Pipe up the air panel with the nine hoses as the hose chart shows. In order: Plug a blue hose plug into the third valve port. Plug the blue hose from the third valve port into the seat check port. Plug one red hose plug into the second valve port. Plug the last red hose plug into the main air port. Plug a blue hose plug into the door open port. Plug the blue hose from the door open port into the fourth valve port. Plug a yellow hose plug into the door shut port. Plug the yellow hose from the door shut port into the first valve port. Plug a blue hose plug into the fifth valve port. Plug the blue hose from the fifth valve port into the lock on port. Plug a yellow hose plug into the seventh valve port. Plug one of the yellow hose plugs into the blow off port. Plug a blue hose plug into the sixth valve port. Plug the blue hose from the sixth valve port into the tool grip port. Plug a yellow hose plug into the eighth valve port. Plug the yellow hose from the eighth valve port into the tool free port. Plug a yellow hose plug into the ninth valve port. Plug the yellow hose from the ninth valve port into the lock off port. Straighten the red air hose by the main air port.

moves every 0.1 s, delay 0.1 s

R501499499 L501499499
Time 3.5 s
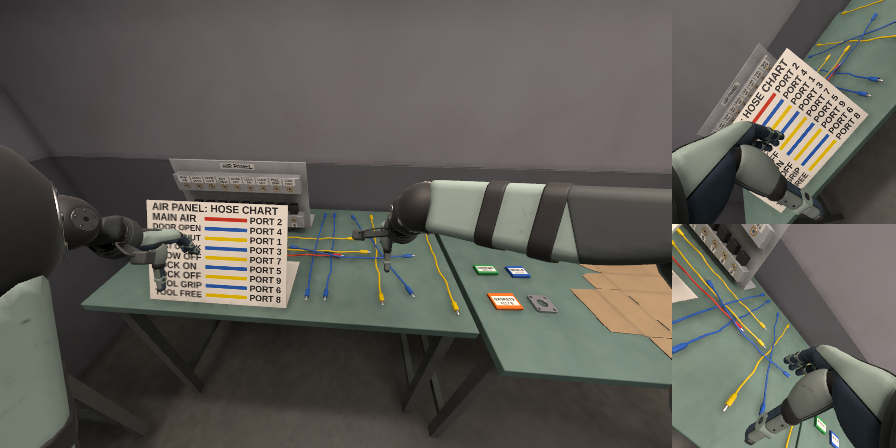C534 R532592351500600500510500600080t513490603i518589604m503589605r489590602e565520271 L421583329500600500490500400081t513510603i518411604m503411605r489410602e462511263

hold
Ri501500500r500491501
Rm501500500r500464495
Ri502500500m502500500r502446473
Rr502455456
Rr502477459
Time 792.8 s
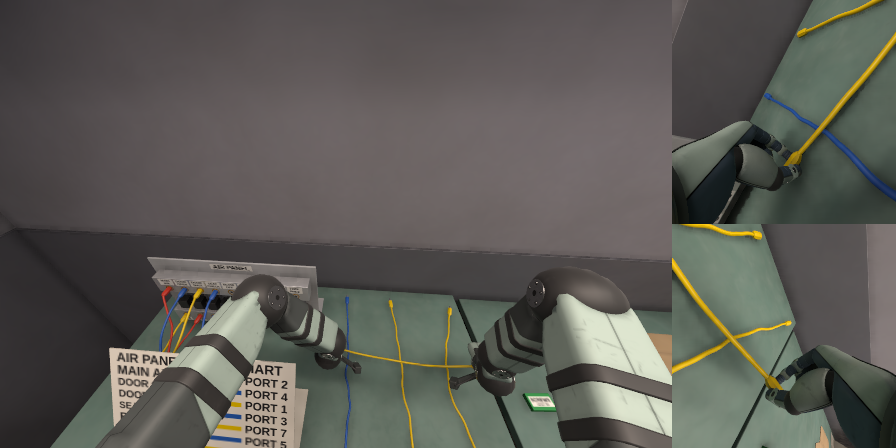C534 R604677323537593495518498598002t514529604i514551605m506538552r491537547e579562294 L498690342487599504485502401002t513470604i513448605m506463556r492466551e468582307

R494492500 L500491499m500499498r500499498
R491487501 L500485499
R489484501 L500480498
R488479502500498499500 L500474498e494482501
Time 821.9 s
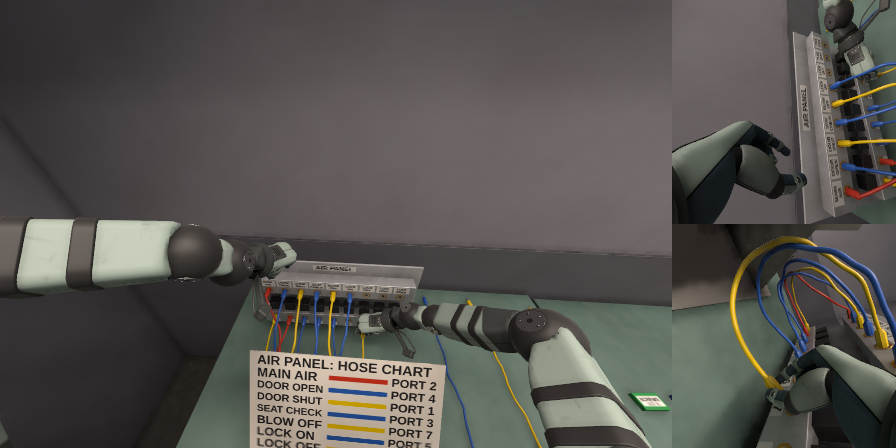C534 R524677347487595528401486503002t514529604i513551605m506538552r491537547e584586294 L468598341472588538430508429017t512481605i513440605m505464562r492466555e413525271

hold
L501499498
hold
R500499499
R500499500502500500500
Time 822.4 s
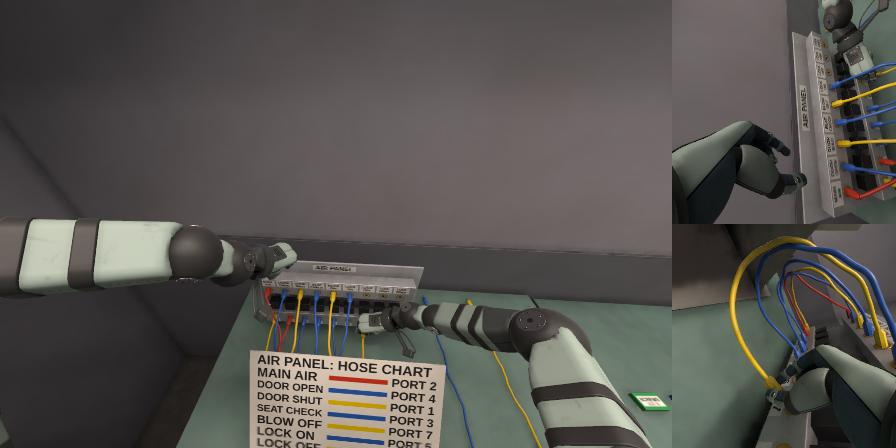C534 R524677347487595528401486503002t514529605i513550605m506538552r491537547e584585294 L469599341472588538430508429017t512481605i513440605m505464562r492466555e413525272

R500498501504500500500
R500498501504500500500
R500498502503500500500
R500499501
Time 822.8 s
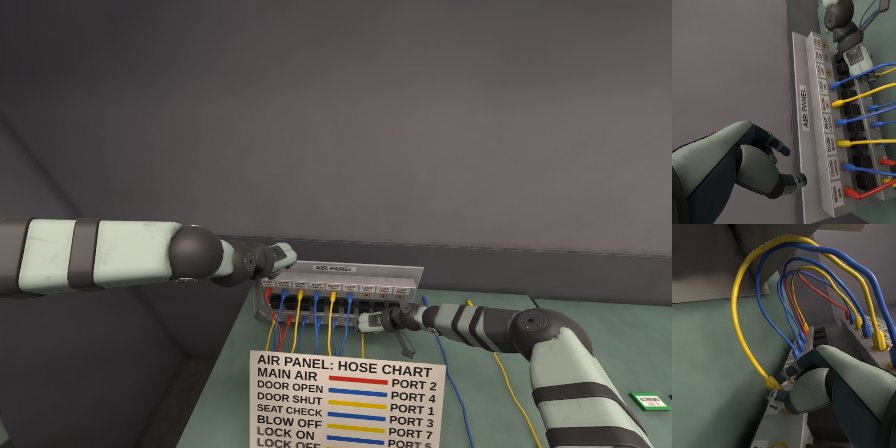C534 R524676348487594532401486502002t514529605i513550605m506538552r491537547e584585294 L469599341472588538430508429017t512481605i513440605m505464562r492466555e413525272

R500499501
hold
R500499501
hold
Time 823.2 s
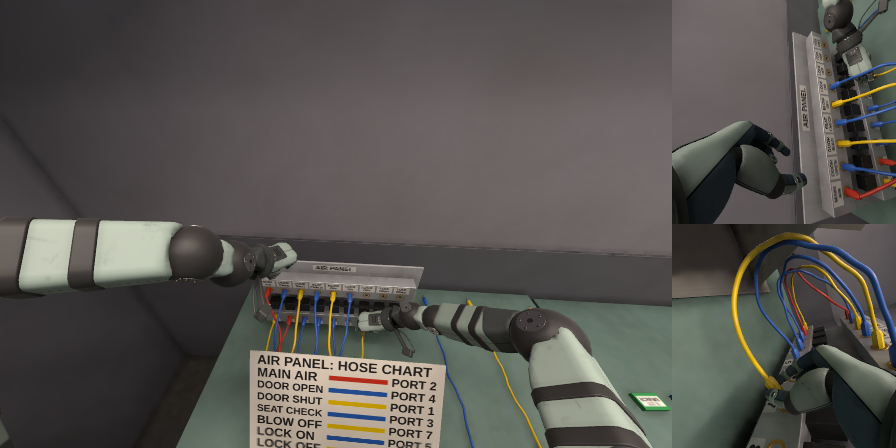C534 R524676349487594533401486502002t514529605i513550605m506538552r491537547e584585294 L469599341472588538430508429017t512481605i513440605m505464562r492466555e413525272

R500499501
hold
R500499500
hold
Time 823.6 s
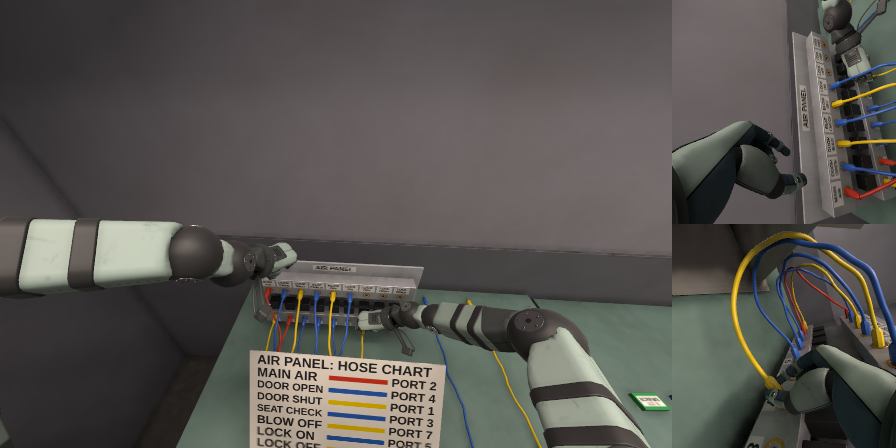C534 R524676350487594533401486502002t514529605i513550605m506538552r491537547e583586294 L469599341472588538430508429017t512481605i513440605m505464562r492466555e413525272

hold
hold
R501499500502500499500
R501498500504500499500
